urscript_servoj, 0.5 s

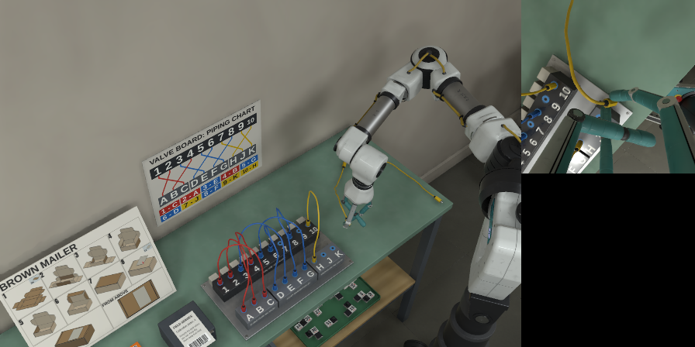R joints 98 54 -109 124 -103 79 99, 404 -192 125, 13 -8 -99, -87 46 -15, 38, tips 0 54 154, 10 3 200, -11 3 200. Torso joints 397. Base. Camera 272 938 1565, 23 -63 -74, -95 -32 -2
servoj([1.7111, 0.9503, -1.8960, 2.1662, -1.7986, 1.3768, 1.7329])
rq_move(200)
set_thumb([0.000, 0.054, 0.154])
set_index([0.010, 0.003, 0.200])
set_middle([-0.011, 0.003, 0.200])
set_torso([0.397])
set_base([0.000, 0.000, 0.0000])

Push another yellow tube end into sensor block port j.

servoj([1.6518, 0.4768, -1.8955, 2.1969, -2.0951, 1.6109, 2.2538])
rq_move(222)
set_index([0.003, 0.002, 0.197])
set_middle([-0.004, 0.002, 0.198])
set_torso([0.399])
set_base([0.000, 0.000, -0.0005])
